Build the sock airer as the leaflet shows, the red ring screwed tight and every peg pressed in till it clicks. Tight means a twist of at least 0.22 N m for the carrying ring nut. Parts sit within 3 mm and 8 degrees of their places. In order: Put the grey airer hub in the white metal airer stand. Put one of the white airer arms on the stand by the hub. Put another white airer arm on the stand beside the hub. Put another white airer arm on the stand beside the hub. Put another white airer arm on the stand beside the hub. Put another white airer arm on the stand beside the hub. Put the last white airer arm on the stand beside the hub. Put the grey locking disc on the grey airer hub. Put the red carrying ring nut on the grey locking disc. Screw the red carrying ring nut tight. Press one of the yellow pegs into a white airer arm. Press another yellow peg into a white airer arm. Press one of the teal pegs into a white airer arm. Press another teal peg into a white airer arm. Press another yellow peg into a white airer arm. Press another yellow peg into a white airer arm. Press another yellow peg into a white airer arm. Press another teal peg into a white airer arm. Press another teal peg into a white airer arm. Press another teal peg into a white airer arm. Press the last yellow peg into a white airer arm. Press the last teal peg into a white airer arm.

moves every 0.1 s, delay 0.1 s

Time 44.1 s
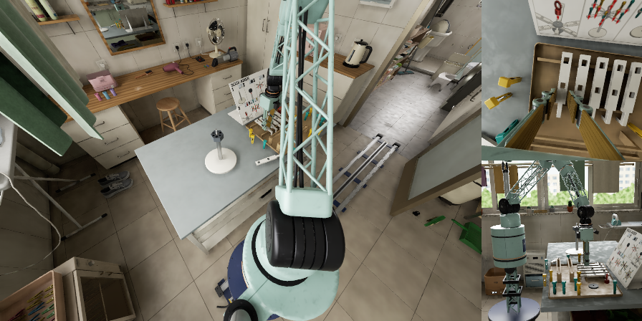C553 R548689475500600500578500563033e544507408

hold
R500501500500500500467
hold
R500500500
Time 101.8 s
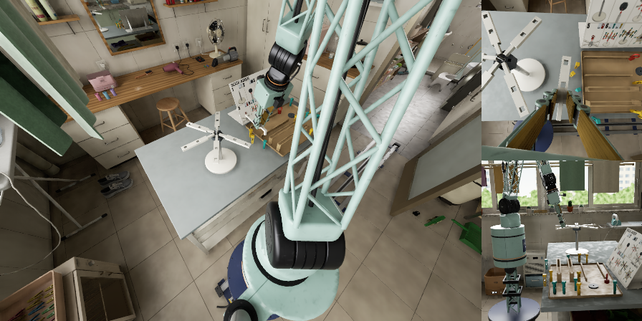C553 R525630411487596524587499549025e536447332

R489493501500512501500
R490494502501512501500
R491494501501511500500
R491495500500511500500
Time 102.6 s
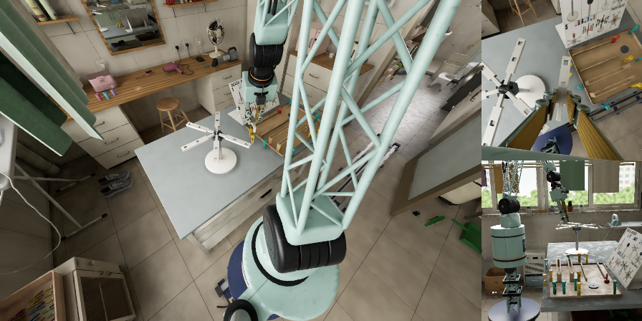C553 R517625412496596529599500514025e529445325

R489497501501511500500
R488497501501512500500
R488497502501513500500
R487498502500514500500
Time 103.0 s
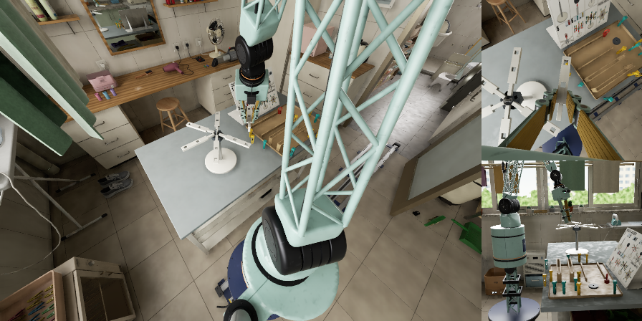C553 R512624413502595530600500496025e525445324

R485500501500515501500
R484500501501516501500
R482500501501518500500
R478501502501521500500
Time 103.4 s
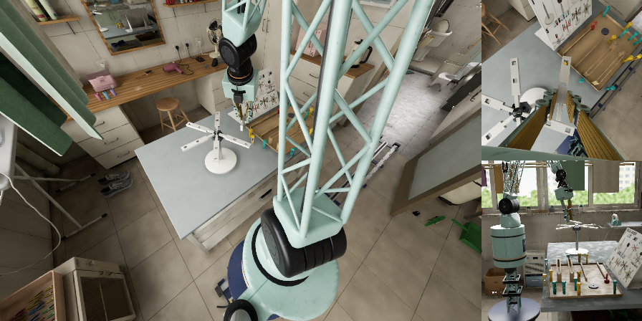C553 R505623413508595529596500473025e520446325

R475503502500523500500
R473503502500526500500
R470504502501530500500
R473508502501528499500
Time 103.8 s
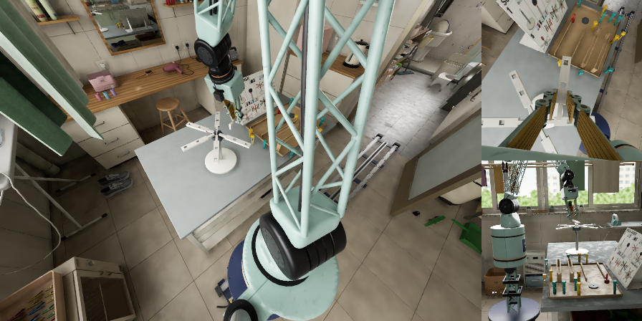C553 R496624414518595526583500445025e509449330

R480512502500520499500
R488516502500511501500
R495517500
R499513500
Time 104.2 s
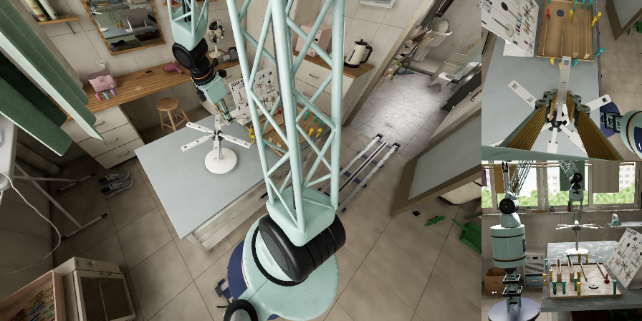C553 R485629415528594518557499418025e498455339

R500505500
hold
hold
hold
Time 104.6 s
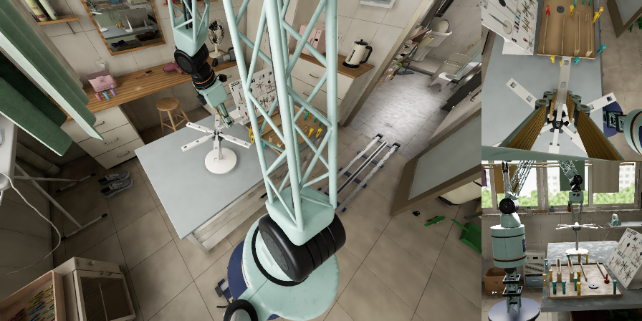C553 R485632415527595519557500418025e497456340

hold
R501504500501501499500
R502508501
R501510501501501499500
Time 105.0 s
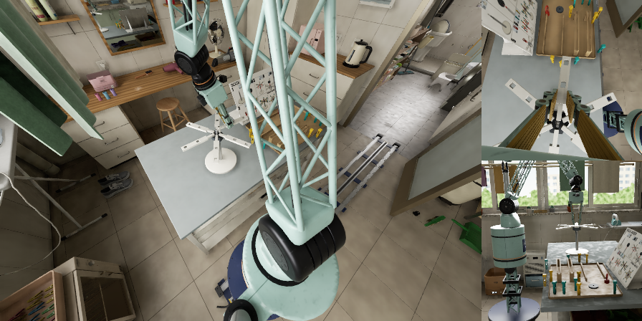C553 R485633415527594519556500417025e497456341

R500510500
R499511500
R500511500
R500507500
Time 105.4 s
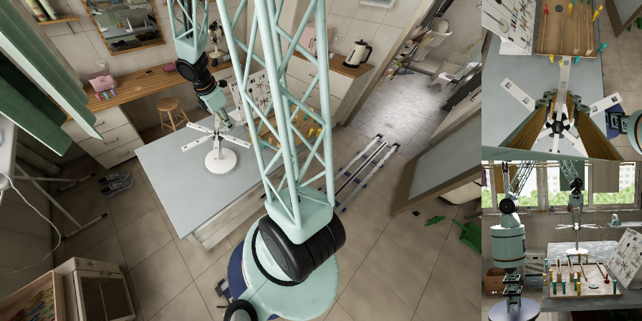C553 R485638415528594519556500417025e494459344

hold
hold
R500501500500500500514
R500501500500500500512
hold
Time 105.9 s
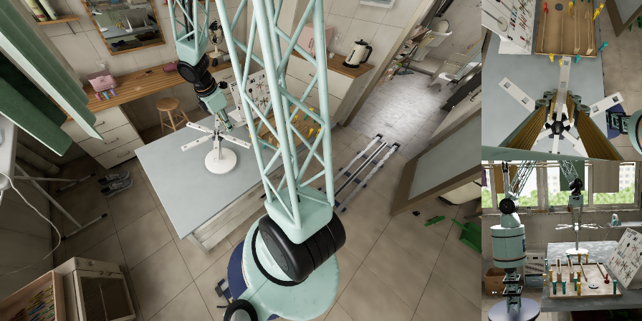C553 R485639415528594519556500417025e494459346

R500501500500500499500
hold
hold
R500499500
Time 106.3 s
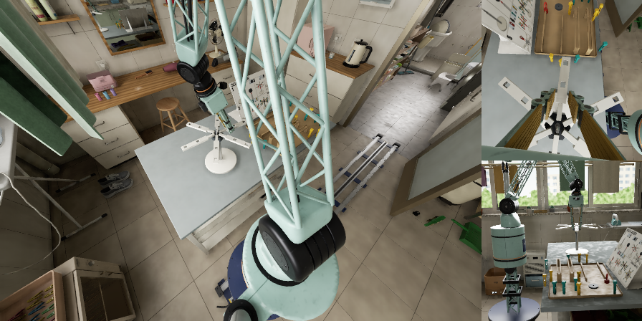C553 R485640415528594519556500417037e493460346

hold
hold
hold
R501488501
R505477504
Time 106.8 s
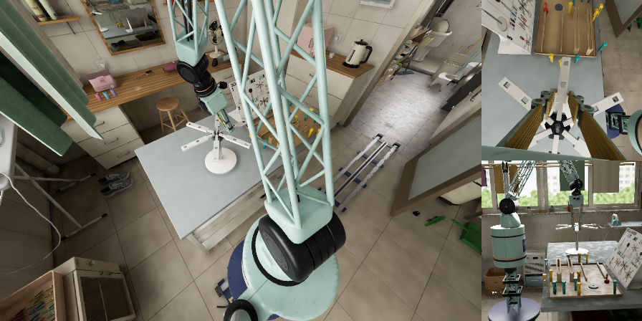C553 R485639415529594519556500417037e493459346

R515475512499503501500
R525482523499506502533
R536490533498508503500
R544495538498510503500
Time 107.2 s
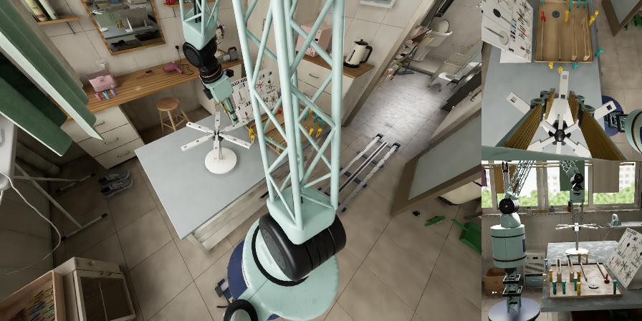C553 R491630420528595517552500415039e501456342

R547499542499510502500
R548499542500510502500
R548499541500510502500
R548501542500510502500
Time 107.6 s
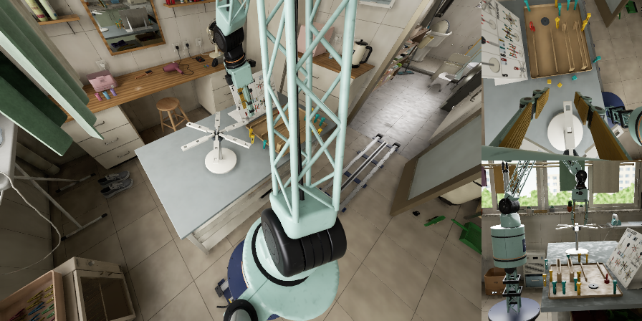C553 R514628441524597508537499407070e513459354

R548504542501510501500
R548507542502510501500
R547511541501510502500
R546514541501510502500
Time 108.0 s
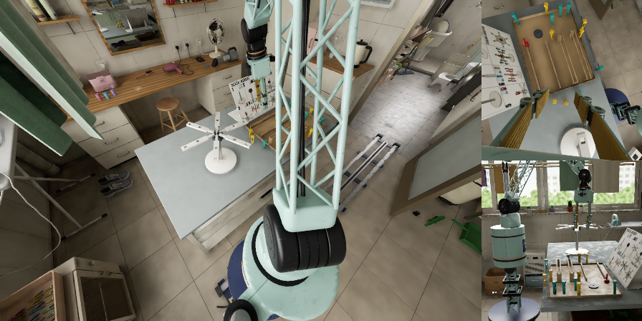C553 R535630459520598503521499402070e525466368

R546518541502511502500
R545522540502511502500
R544526539503510502500
R543529537503510502500
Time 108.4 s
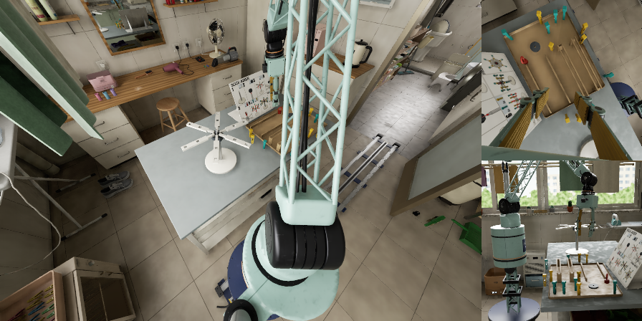C553 R554638477514599499505498400070e538479384

R542531536503510502500
R541534537503509502500
R540536536503509502500
R540536536503510502500
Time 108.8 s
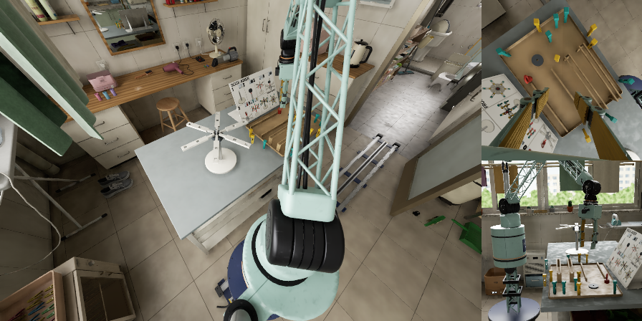C553 R570650491510599497492498400070e551496399

R540536535504510502500
R539536535504510502500
R539536535504510502500
R538537535504510502500
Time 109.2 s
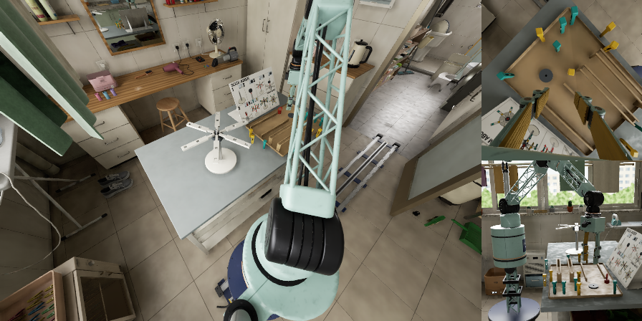C553 R590667509504600496474498403070e564517412

R532538529504508502500
R522536521504506501500
R512529512
R503521505
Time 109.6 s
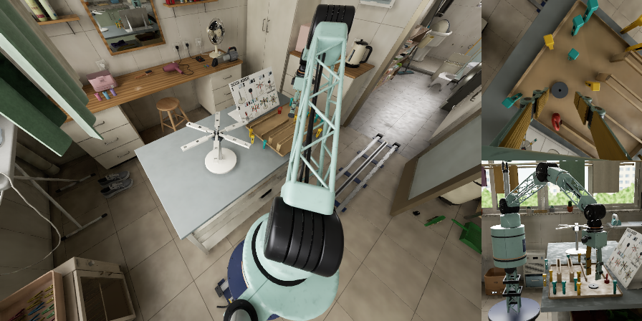C553 R603682520499600497464497407070e575540421

R499511501
hold
hold
R499500500501500500500
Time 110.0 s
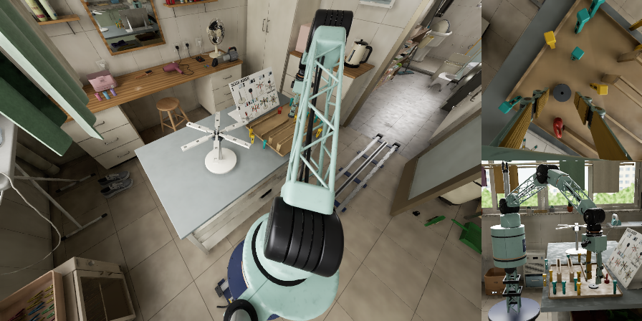C553 R603686521500600500464500407070e576543422

hold
hold
hold
R499509500
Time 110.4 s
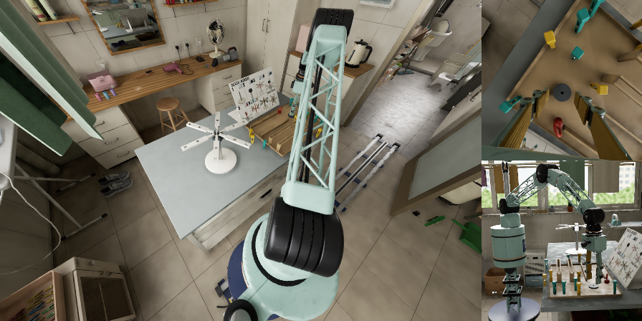C553 R603686521500600500464500407070e576542422

R499517500
R499520500500499500500
R500514500
R500507500
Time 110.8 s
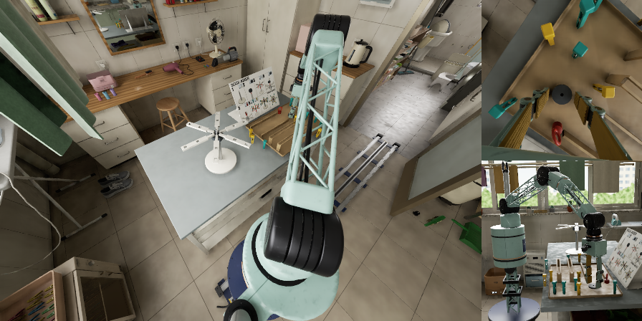C553 R602692520500600500464500407070e576546423

hold
hold
R500500500500500500460
R500500500500500500460
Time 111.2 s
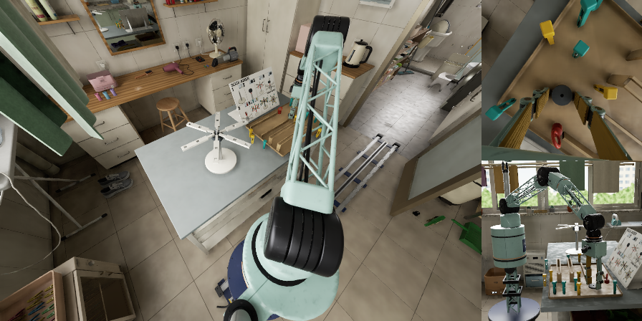C553 R602694520500600500465500407070e576547424

R500500500500500500460
R500500500500500500460
R500500500500500500490
R500500500500500500490
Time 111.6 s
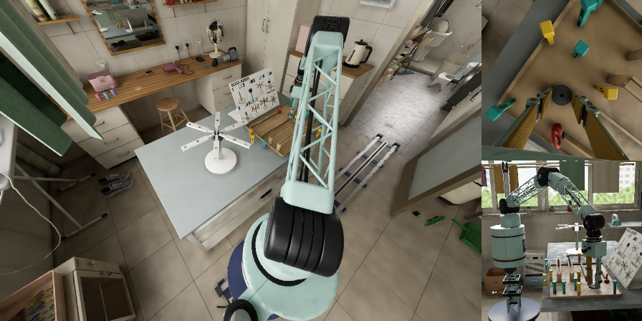C553 R602694520500600500464500407053e576547424

R500500500500500500490
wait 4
R500487500
R500473500
R500460500
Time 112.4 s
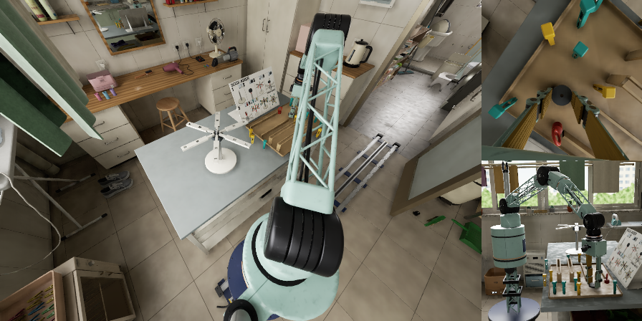C553 R602691520500600500464501407053e576546423

R500459500
R500467500
R500478500
R500491500
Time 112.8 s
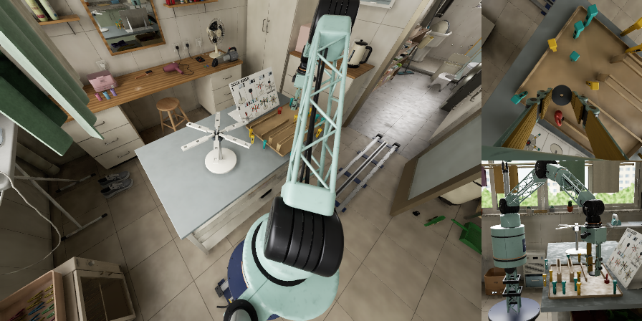C553 R603676521501600501464501407053e575535420

R500497500
hold
hold
R496490498
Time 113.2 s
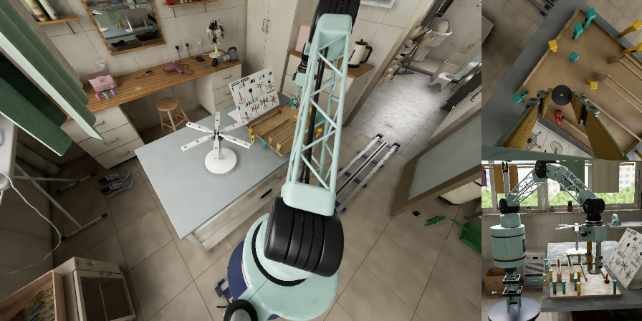C553 R602673520500600500464500407053e575535419

R490480494
R475476485
R461480477500499500500
R451481471499498500500
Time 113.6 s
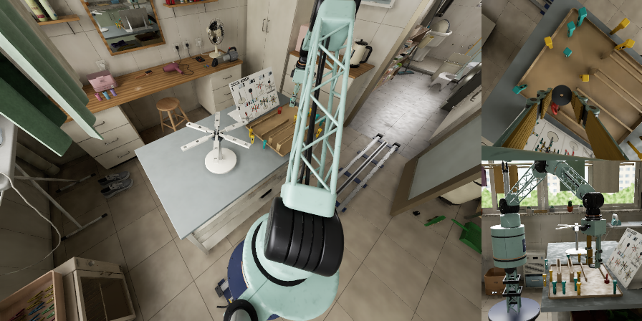C553 R595666516500600501465502406053e571526415

R447480468
R446480467497499501500
R446480467497498501500
R446480467
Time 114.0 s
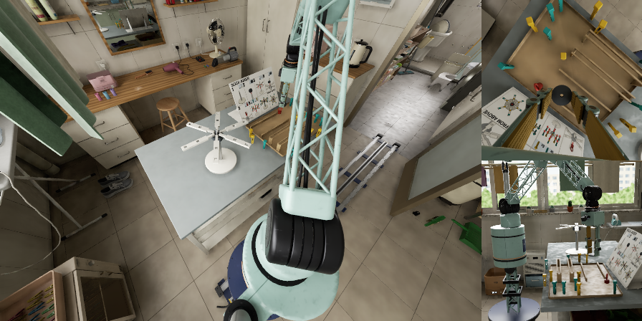C553 R571657501501600503467503406053e558506406

R446481466497499502500
R448481464497498502500
R449482462
R449482460498498501500
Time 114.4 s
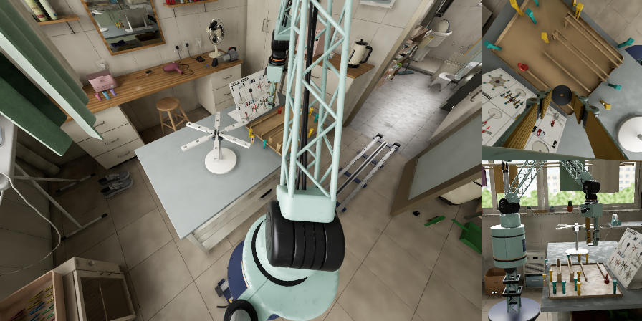C553 R548649486501600502469503405053e544490395

R450482460
R452482458497499501500
R453483457497498502500
R454484456497498502500
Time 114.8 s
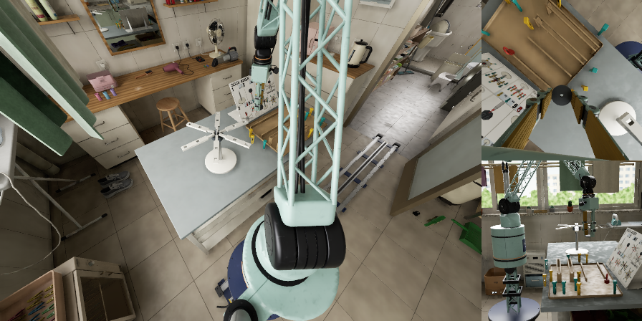C553 R527641467502600503471503404053e532476381

R455484454
R456484453497499501500
R457484452497498501500
R457484452
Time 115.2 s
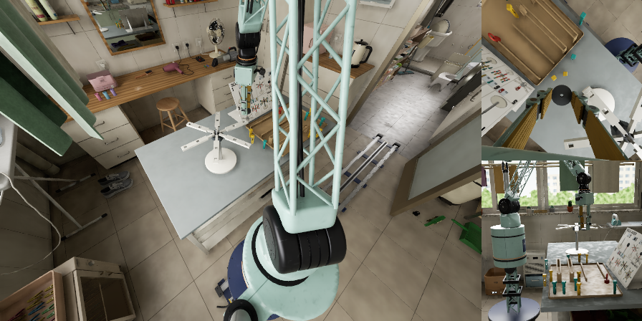C553 R507634446501600503474503404053e521465366

R456485452497498502500
R456485452
R457485453497499501500
R459485455497498501500
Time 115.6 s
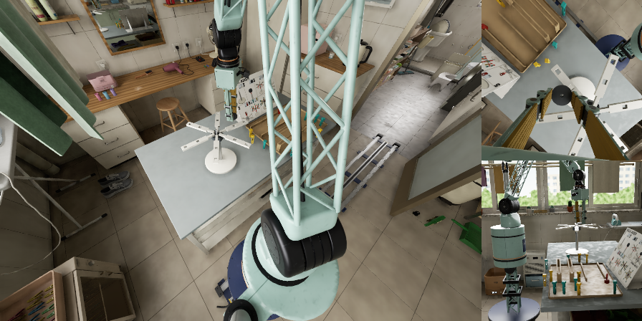C553 R488627425501600503476503403053e513457349

R461488458
R469496466497499502500
R478505477
R489513488
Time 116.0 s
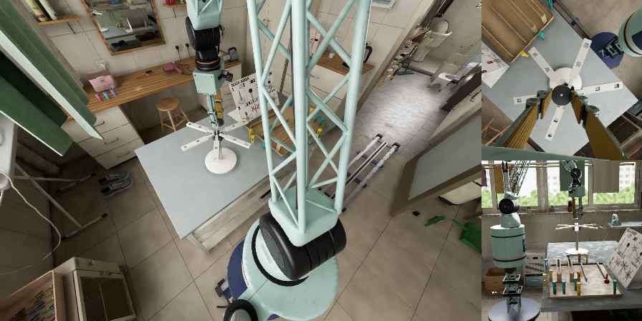C553 R473624408502600502478503403053e507451336

R495516495
R499511500
R500503501
hold
